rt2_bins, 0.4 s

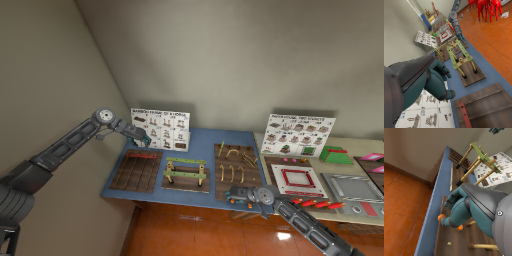R 417 -210 46, -2 1 -100, 25 97 0, 31, tips 15 23 124, 24 69 125, 6 70 126, -10 40 66. L 579 307 282, 0 0 -100, -9 100 0, 36, tips 15 -21 125, 24 -72 125, 6 -72 125, -10 -40 66. Base. Camera 237 7 856, 64 6 -76, 9 -100 0

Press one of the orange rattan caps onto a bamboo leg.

0 128 124 113 128 128 124 172 128 128 128 128 128 128 128 128 128 128 128 128 128 128 128 128 128 128 159 128 128 128 128 128 128 128 128 128 128 128 128 128 128 128
